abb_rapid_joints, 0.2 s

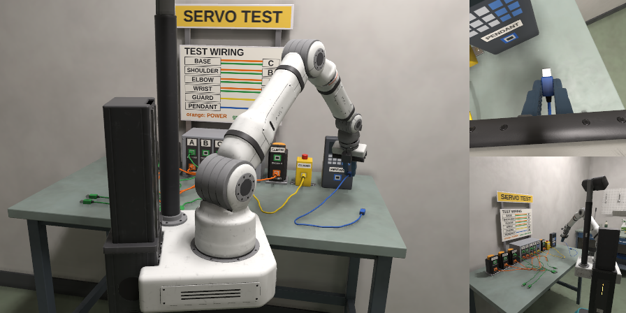R joints -43 43 87 10 26 -20, 560 486 113, 25 34 -91, 81 -59 0, 16. Torso joints 535. Base. Camera -17 -860 557, 11 96 -27, 99 -10 2
MoveAbsJ [-42.7,42.5,87.4,10.3,26.4,-19.8], vmax, fine, tool0;
g_MoveTo 15.8;
Set_torso [534.6];
Set_base [0.0,0.0,0.0];

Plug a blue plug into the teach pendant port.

MoveAbsJ [-44.1,48.3,80.5,19.9,30.4,-39.8], vmax, fine, tool0;
g_MoveTo 0.0;
